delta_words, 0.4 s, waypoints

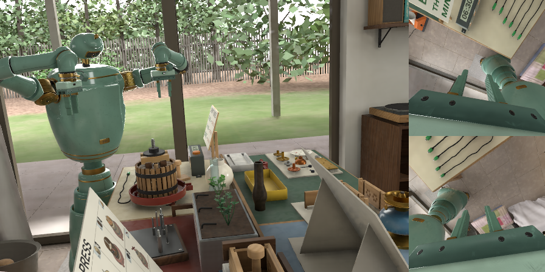R -543 198 1483, -1 100 0, -23 0 -97, 36. L -210 196 1842, 0 100 0, -96 0 -30, 40. Base. Camera 1332, -2 22 98, 100 7 0

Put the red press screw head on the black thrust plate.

R near 1 tipaway 0 L near 1 B513610370
